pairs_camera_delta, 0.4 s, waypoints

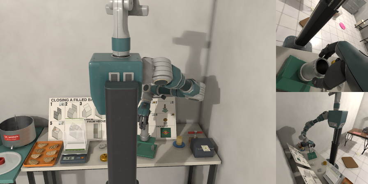R 42 204 1432, -3 92 39, -36 35 -87, 56, tips 15 11 124, 24 82 126, 6 82 126, -10 41 66, -21 39 59. Base. Camera 1688, 2 -93 -38

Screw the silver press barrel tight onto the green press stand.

position x=+1 y=+0 z=+0 rotation rx=-0.2 ry=-11.1 rz=-5.2 grip=-1 thumb thumb_x=+0 thumb_y=+0 thumb_z=+0 index index_x=+0 index_y=+0 index_z=+0 middle middle_x=+0 middle_y=+0 middle_z=+0 ring ring_x=+0 ring_y=+0 ring_z=-1 little little_x=+0 little_y=+0 little_z=+0 | base forward=+0 left=+0 turn_left=+0.0
